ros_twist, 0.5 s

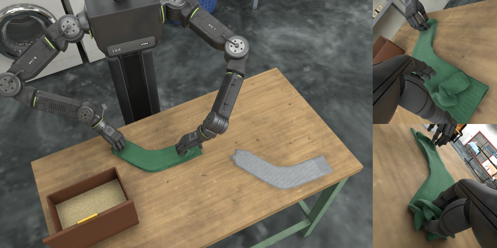R 389 -151 15, 10 9 -99, 74 66 14, 10, tips 12 28 105, 18 50 106, 3 50 105, -11 49 102, -23 51 92. L 513 117 40, 0 -2 -100, 24 97 -2, 77, tips 12 5 105, 18 -84 106, 4 -84 105, -11 -84 102, -23 -84 88. Base. Camera 1287 -103 1309, -57 15 -81, 30 95 -3

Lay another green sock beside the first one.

right_twist: {linear: {x: 0.000, y: 0.000, z: 0.000}, angular: {x: 0.00, y: 0.00, z: 0.00}}
right_gripper: {position: 0.000}
right_thumb: {thumb_x: 0.003, thumb_y: 0.025, thumb_z: -0.008}
right_index: {index_x: -0.002, index_y: -0.017, index_z: -0.003}
right_middle: {middle_x: 0.000, middle_y: -0.012, middle_z: -0.003}
right_ring: {ring_x: 0.000, ring_y: -0.009, ring_z: 0.001}
right_little: {little_x: 0.000, little_y: -0.005, little_z: 0.000}
left_twist: {linear: {x: 0.001, y: 0.000, z: 0.000}, angular: {x: 0.00, y: 0.00, z: 0.00}}
left_gripper: {position: 0.077}
left_thumb: {thumb_x: 0.000, thumb_y: 0.000, thumb_z: 0.000}
left_index: {index_x: 0.000, index_y: 0.000, index_z: 0.000}
left_middle: {middle_x: 0.000, middle_y: 0.000, middle_z: 0.000}
left_ring: {ring_x: 0.000, ring_y: 0.000, ring_z: 0.000}
left_little: {little_x: 0.000, little_y: 0.000, little_z: 0.000}
cmd_vel: {linear: {x: 0.000, y: 0.000}, angular: {z: 0.000}}
